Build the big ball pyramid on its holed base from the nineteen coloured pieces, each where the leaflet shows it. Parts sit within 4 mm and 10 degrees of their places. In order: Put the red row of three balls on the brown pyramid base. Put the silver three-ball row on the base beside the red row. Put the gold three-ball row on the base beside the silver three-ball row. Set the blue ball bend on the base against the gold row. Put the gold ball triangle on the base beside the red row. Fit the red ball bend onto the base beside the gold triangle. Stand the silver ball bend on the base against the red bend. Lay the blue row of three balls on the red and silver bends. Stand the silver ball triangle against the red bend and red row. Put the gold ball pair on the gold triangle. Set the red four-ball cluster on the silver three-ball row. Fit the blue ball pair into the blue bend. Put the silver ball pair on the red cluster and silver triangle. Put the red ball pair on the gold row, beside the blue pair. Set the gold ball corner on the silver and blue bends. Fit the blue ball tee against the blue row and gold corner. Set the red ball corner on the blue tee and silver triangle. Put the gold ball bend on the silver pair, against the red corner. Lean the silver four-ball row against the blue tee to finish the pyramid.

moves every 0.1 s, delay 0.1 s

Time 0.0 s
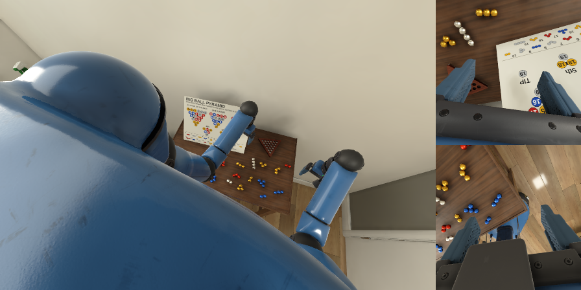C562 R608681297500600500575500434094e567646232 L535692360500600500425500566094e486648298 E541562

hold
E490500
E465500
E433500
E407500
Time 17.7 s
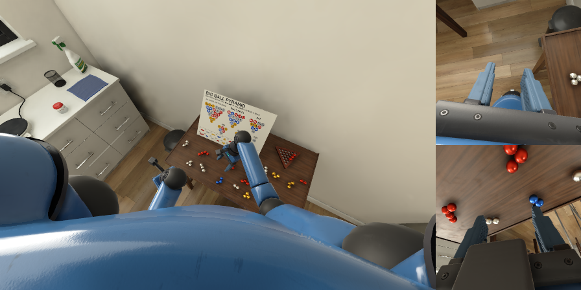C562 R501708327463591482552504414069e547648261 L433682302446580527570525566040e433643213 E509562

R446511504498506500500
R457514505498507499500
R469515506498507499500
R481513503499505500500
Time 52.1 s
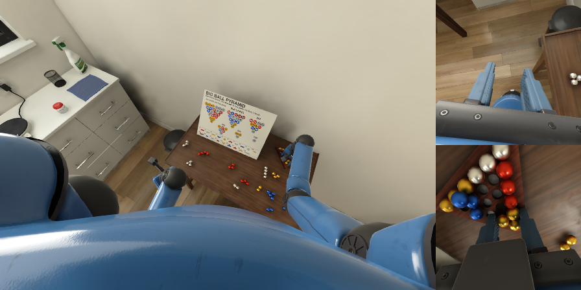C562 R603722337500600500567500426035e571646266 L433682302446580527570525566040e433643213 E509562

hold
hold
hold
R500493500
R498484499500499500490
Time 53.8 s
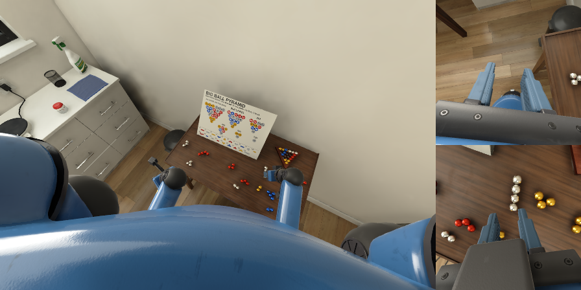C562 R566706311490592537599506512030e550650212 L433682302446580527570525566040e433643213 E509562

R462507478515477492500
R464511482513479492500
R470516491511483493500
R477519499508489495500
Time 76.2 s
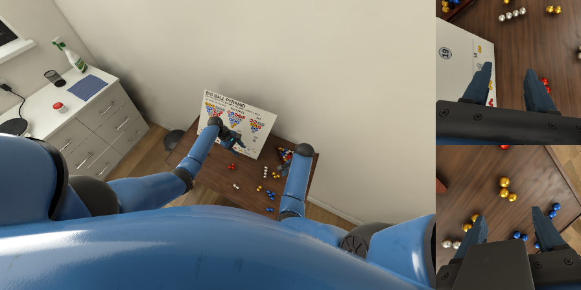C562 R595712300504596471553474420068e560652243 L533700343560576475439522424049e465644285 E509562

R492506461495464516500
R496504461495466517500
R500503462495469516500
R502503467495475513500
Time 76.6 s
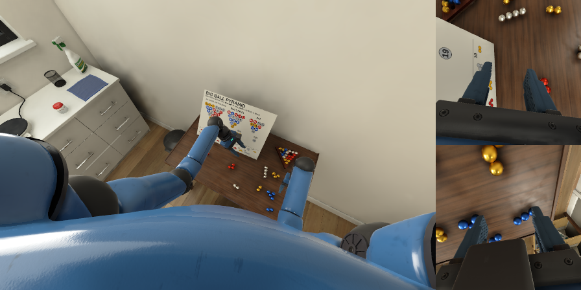C562 R592715283497593465591488461068e555653233 L533700343560576475439522424049e465644285 E509562

R503503474496481510500
R503503482497488506500
R502503490498494503500
R500503495
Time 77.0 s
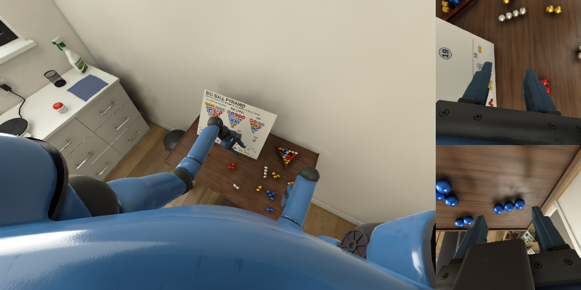C562 R593716273494591459599499484068e553653230 L533700343560576475439522424049e465644285 E509562

R500501498499499500500
hold
hold
R500505497
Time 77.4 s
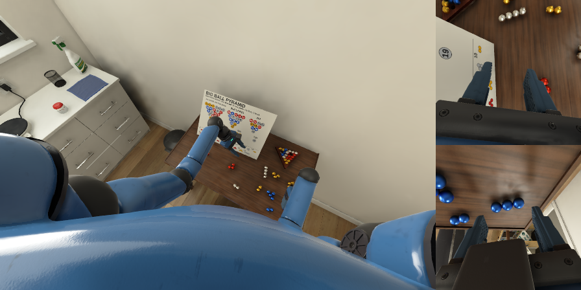C562 R593717272494591458599500487068e553653230 L533700343560576475439522424049e465644285 E509562

R499511494500499500500
R499514493
R499513494
R499509495
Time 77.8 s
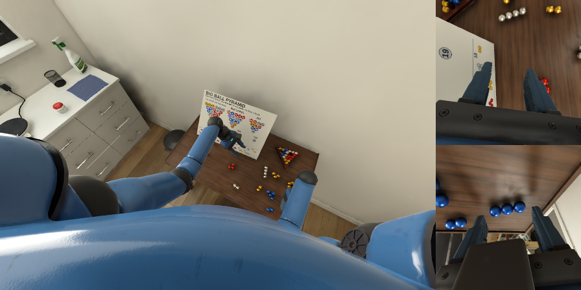C562 R593721270495590458599500488068e553652229 L533700343560576475439522424049e465644285 E509562

R500506497
R500503499
hold
R500499500500500500460
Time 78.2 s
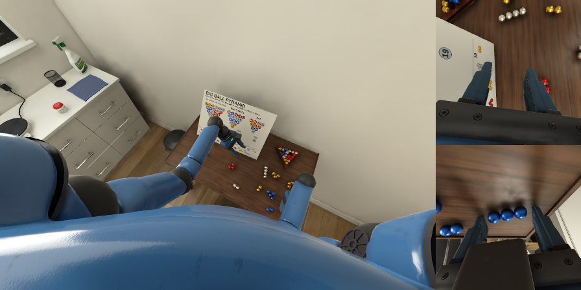C562 R593724268495590458599500488068e552652229 L533700343560576475439522424049e465644285 E509562

R500499500500500500460
R500500500500500500460
hold
R500500500500500500460
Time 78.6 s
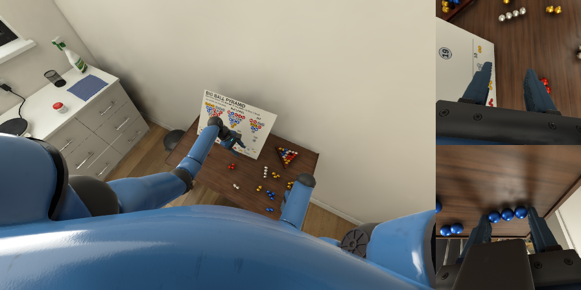C562 R593724268495590458599500488056e552652229 L533700343560576475439522424049e465644285 E509562

R500500500500500500490
R500500500500500500490
R500500500500500500490
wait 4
R500493500
R500485503502500499500
R503481515506500498500
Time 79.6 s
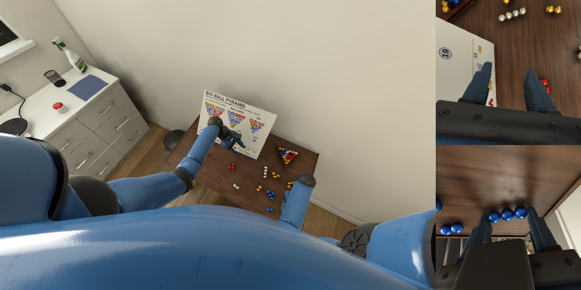C562 R593723268495590458599500488056e552652229 L533700343560576475439522424049e465644285 E509562

R506480527510501497500
R510482540513501496500
R513486550514500495500
R514489555513498495500
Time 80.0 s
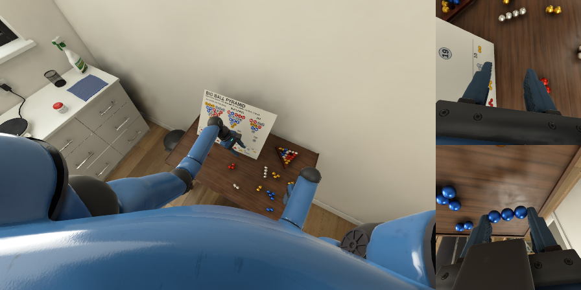C562 R597714283500596474599496487056e555653232 L533700343560576475439522424049e465644286 E509562

R513491556512498496500
R512491559511498497500
R511490559511498498500
R510488558511502498500
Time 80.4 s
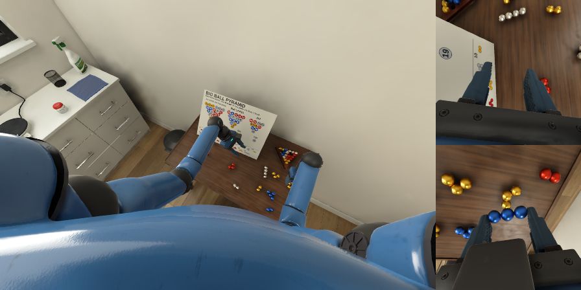C562 R601710305506599489599493489056e560652241 L533700343560576475439522424049e465644285 E509562

R508487556511508498500
R504494552508512500500
R501503547504513503500
R500512536501510505500
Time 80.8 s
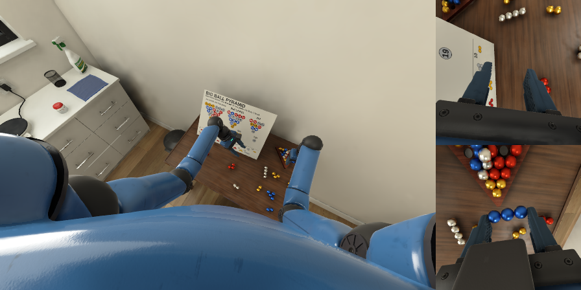C562 R605707332507600502597494475056e568648261 L533700343560576475439522424049e465644285 E509562

R501517523499505505500
R501515511499502504500
R501510503
L499499499
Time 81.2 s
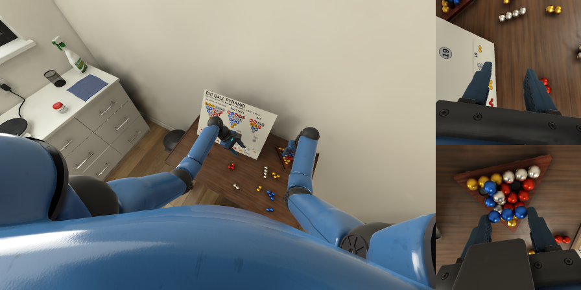C563 R605713341501600501595500468056e571644268 L533700343560576475439522424049e465644285 E509562

R500500499500500500500
hold
hold
hold
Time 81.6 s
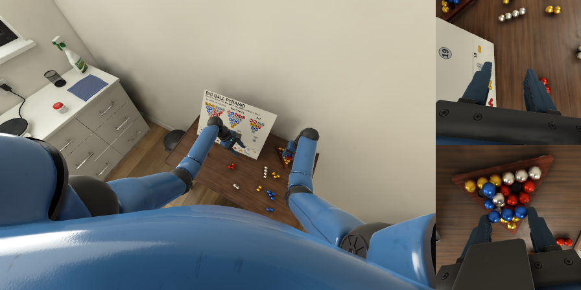C562 R605714342500600501595500468056e572644269 L533700343560576475439522424049e465644285 E509562

hold
R500504500
R500508500
R500507500
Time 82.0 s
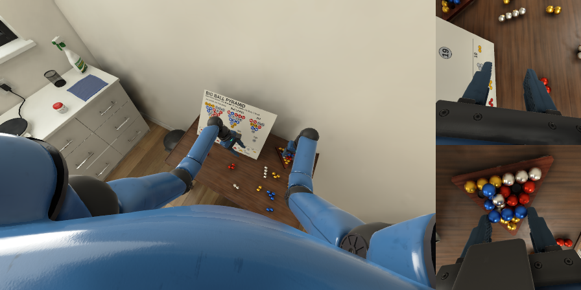C562 R605715341500600501595500468056e572644269 L533700343560576475439522424049e465644285 E509562

R501504501
R501502501
R500501501499500500514
R500500500499500500506
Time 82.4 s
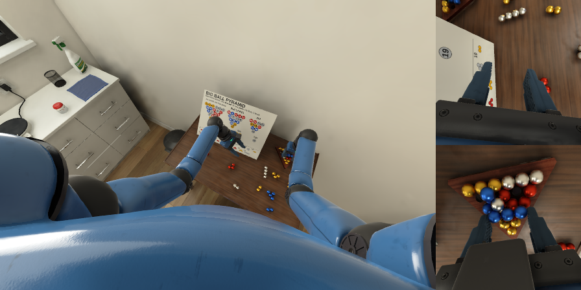C562 R606717342500600501595500468056e572644270 L533700343560576475439522424049e465644285 E509562

R500500500
hold
hold
hold
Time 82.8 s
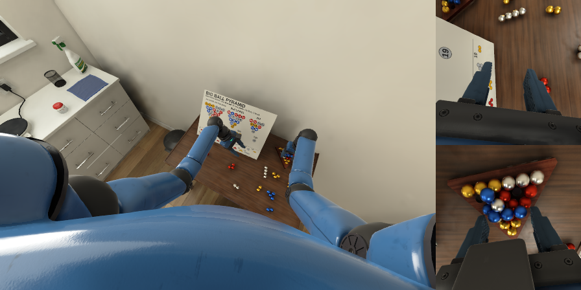C562 R606718342500600500595500468062e573643271 L533700343560576475439522424049e465644285 E509562

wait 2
R500493499 L493501499501501501500
R500486499500501500500 L485502499502502503500
R504479495500504500500 L472502498504502506500
R509476490500507500500 L460502498505504508500
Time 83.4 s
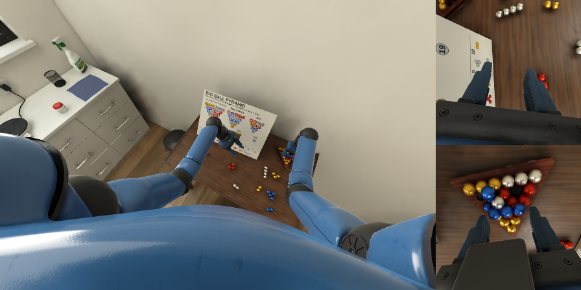C562 R606715342500600500595500468062e572644270 L530701343558578475438522425049e464645284 E509562

R516486483500513500500 L452503497506505510500
R522500478500518500500 L447504497507506511500
R522509478500517500500 L445505496507506511500
R519510483500514500500 L445506496507507512500
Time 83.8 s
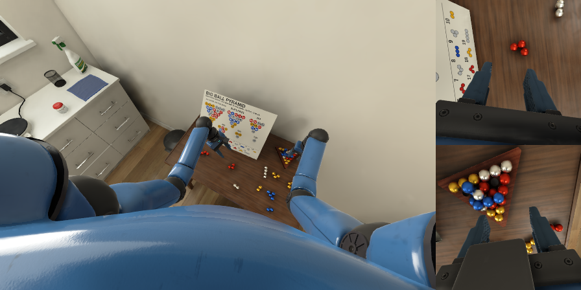C562 R613709335500600500587500450062e574645265 L510702342545587480430520432049e458648278 E509562

R512507488500509500500 L444506496506507512500
R507504493500505500500 L443506497506507512500
L443507498506507512500
R501500499500501499500 L444508498505507512500
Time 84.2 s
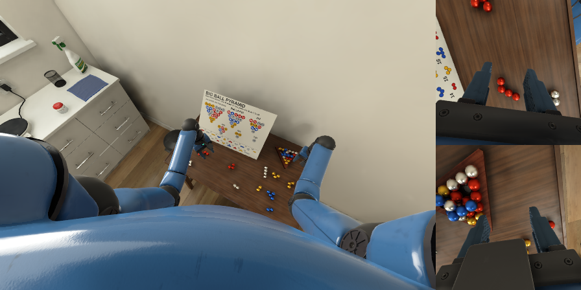C562 R619713329500600500578500437062e575646263 L482705340525596486419513442049e452651269 E509562

L448512497504506512500
R500500500 L454516495504505511500
L466520496503504508500
L479523497502503506500
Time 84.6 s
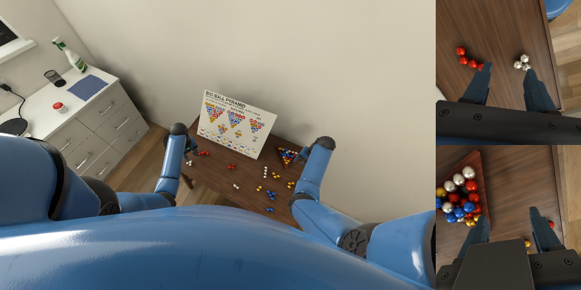C562 R619713329501600500578500437062e575646263 L462710339510599491414504449049e450652264 E509562

L490519499
L497513500
L499506500
hold
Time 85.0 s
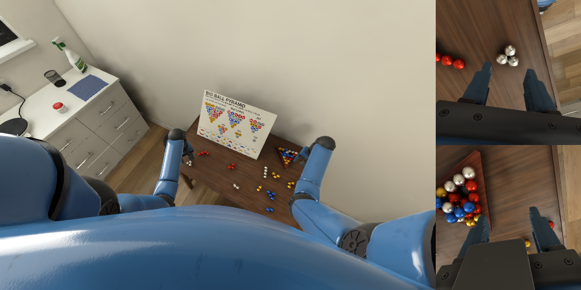C562 R619713329501600500578500437062e575646263 L456718338505600492413500451049e450652263 E509562

hold
L501506500500502500500
L502512501500503500500
L502514500
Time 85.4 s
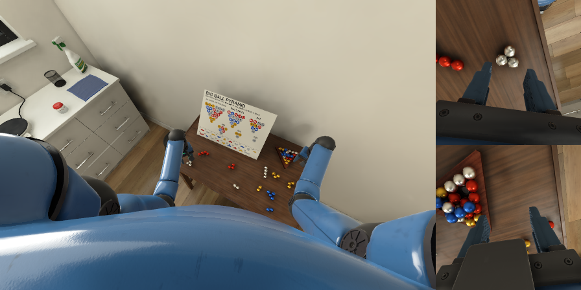C562 R619713329501600501578500437062e575646263 L456719338505600492412500452049e450652264 E509562

L501513499501501500500
L501509499
L501505499
hold
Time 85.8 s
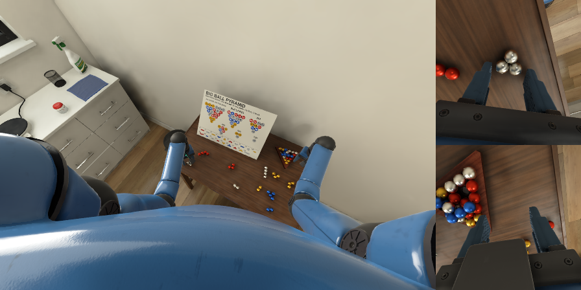C562 R619713329501600500578500437062e574646263 L457725338504600492411500454049e450652264 E509562

hold
L500500500500500500460
L500500500500500500460
L500500500500500500460
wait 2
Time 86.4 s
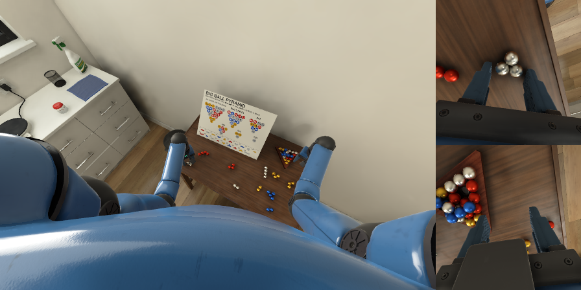C562 R619713329501600500578500437062e575646263 L457726338504600492411500454043e450652264 E509562

L500499500500500500462
hold
hold
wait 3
R495499500500503502468 L500493500
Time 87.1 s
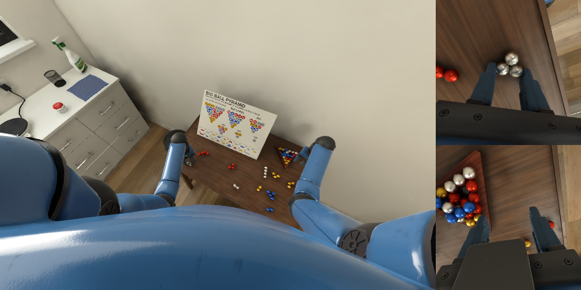C562 R619713329501600500578500437062e575646263 L457726338504600492411500454037e450652264 E509562

R488497499501508505500 L501484500
R478495499501515509500 L511475499500500496500
R468494499501522512500 L522470499501501491500
R461493498500526515500 L534474499503502487500
